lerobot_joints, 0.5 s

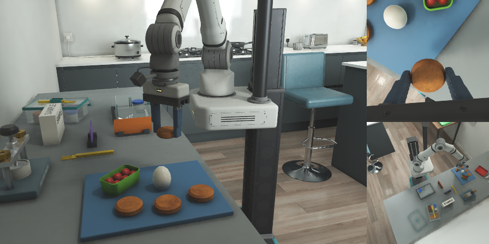R joints -67 35 94 0 50 17, 281 527 116, 0 0 -100, 77 -64 0, 55. Torso joints 552. Base. Camera 291 1267 383, -7 -95 -32, -100 7 -2
{"j1.pos": -67.1, "j2.pos": 35.4, "j3.pos": 94.3, "j4.pos": 0.2, "j5.pos": 50.2, "j6.pos": 16.6, "grip.pos": 50, "t1.pos": 552.4, "forward.pos": 0.0, "left.pos": 0.0, "turn_left.pos": 0.0}

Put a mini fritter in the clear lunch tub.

{"j1.pos": -58.8, "j2.pos": 24.7, "j3.pos": 112.4, "j4.pos": 2.0, "j5.pos": 42.9, "j6.pos": 7.0, "grip.pos": 49, "t1.pos": 552.4, "forward.pos": 0.1, "left.pos": 0.0, "turn_left.pos": 0.0}
